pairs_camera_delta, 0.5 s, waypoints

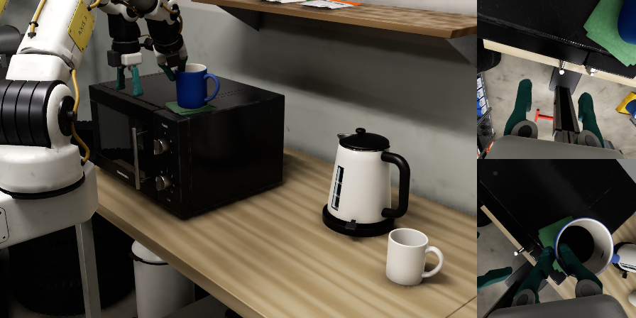R -154 -209 1456, 9 62 78, 96 -27 10, 4. L -272 -176 1469, 0 93 36, 64 27 -71, 72. Camera 1552, 0 -93 -36

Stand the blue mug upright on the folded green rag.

R: position x=+0 y=-2 z=+0 rotation rx=-0.8 ry=+0.2 rz=-0.3 grip=+26 | L: position x=+0 y=+0 z=+0 rotation rx=+0.1 ry=+0.0 rz=+0.0
